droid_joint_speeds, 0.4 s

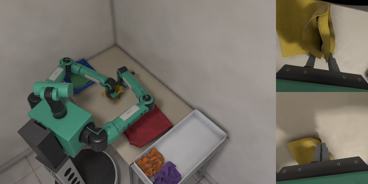R joints 85 16 -94 79 -94 84 82, 645 -18 55, 0 0 -100, -31 -95 0, 3. L joints 83 21 -97 103 -99 82 -115, 516 14 23, 0 1 -100, -30 -95 0, 34. Torso joints 601. Base. Camera -299 -758 1543, 52 33 -79, 54 -84 0

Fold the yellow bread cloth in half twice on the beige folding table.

[0.00, 0.00, 0.00, 0.00, 0.00, 0.00, 0.00, 1.00, -0.02, -0.04, -0.01, -0.02, -0.01, -0.01, 0.02, 0.59, 0.000, 0.000, 0.000, 0.000]
